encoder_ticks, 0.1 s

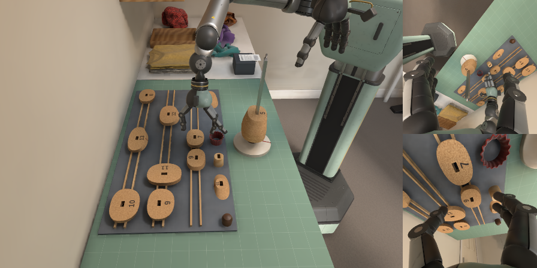R joints 105 42 -120 80 -52 12 12, 685 -278 925, 27 19 -94, -51 86 3, 87, tips 0 -53 145, 23 51 146, 0 52 147, -23 101 131. L joints 150 -4 -131 74 -69 69 -32, 531 12 1257, 0 0 -100, 98 -17 0, 126, tips 0 76 145, 23 -74 147, 0 -74 147, -23 -74 147. Torso joints 724. Base. Camera 1231 242 1575, -55 -50 -67, -68 74 0
3243,2522,678,2963,1461,2188,2187,87,0,-53,145,23,51,146,0,52,147,-23,101,131,3751,2007,555,2893,1260,2829,1679,126,0,76,145,23,-74,147,0,-74,147,-23,-74,147,724,0,0,2048

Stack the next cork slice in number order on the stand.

3220,2468,686,2902,1465,2196,2195,88,0,-54,145,23,52,146,0,52,147,-23,103,129,3751,2007,556,2893,1259,2829,1680,126,0,76,145,23,-74,147,0,-74,147,-23,-74,147,724,0,0,2048
